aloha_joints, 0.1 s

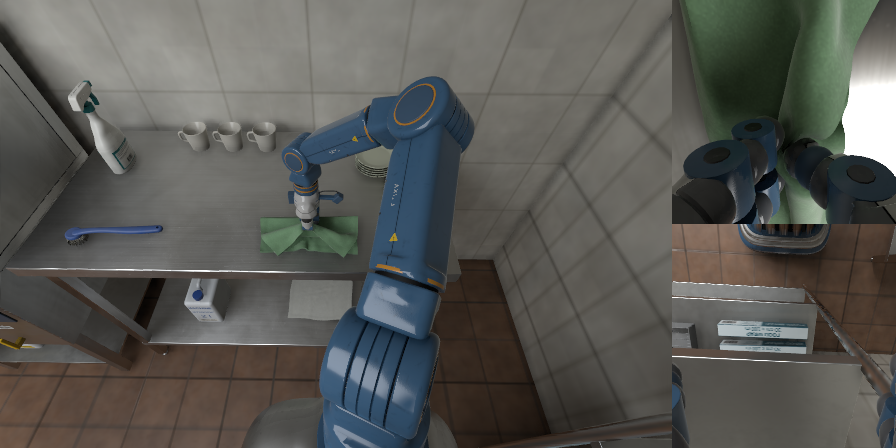R joints -42 35 -15 116 -14 41 -50, 379 11 1101, 0 0 -100, 0 100 0, 115, tips 0 -72 116, 15 70 117, -15 70 117. L joints 65 47 -62 100 63 54 -61, -101 609 967, 0 -5 -100, 0 -100 5, 0, tips 0 12 117, 16 -9 120, -15 -10 120. Torso joints 307. Camera -21 75 1635, -1 62 -79, 100 1 0
[1.128, 0.814, -1.087, 1.743, 1.094, 0.938, -1.067, 0.00, 0.000, 0.012, 0.117, 0.016, -0.009, 0.120, -0.015, -0.010, 0.120, -0.735, 0.608, -0.260, 2.017, -0.239, 0.721, -0.867, 1.00, 0.000, -0.072, 0.116, 0.015, 0.070, 0.117, -0.015, 0.070, 0.117, 0.307]

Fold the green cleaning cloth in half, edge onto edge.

[1.131, 0.817, -1.086, 1.731, 1.092, 0.943, -1.060, 0.00, 0.000, 0.005, 0.113, 0.015, -0.006, 0.119, -0.015, -0.006, 0.119, -0.735, 0.608, -0.260, 2.017, -0.239, 0.721, -0.868, 1.00, 0.000, -0.072, 0.116, 0.015, 0.070, 0.117, -0.015, 0.070, 0.117, 0.307]
